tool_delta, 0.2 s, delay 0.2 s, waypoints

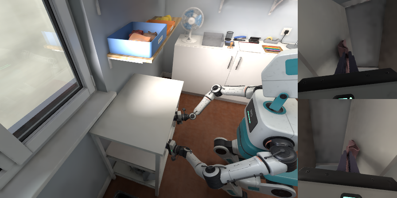R 105 1028 878, -97 24 9, 24 97 -2, 8. L 32 1030 650, -81 24 53, -20 -97 13, 10. Base. Camera 1545, -2 66 75, 100 2 0

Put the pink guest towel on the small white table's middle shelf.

R500502496500500500497 L500498497500500500495 B500500500
